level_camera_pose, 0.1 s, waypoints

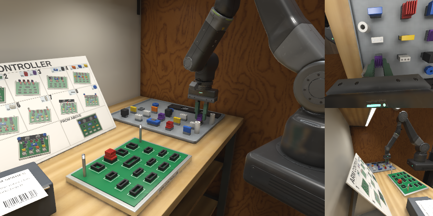R 171 337 911, 0 100 0, -86 0 51, 21. Base. Camera 375, 1 32 95, 100 -4 0
R543584478500600500414500551021 B500500500

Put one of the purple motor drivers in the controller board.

R542580477500600500415500552000 B500499500
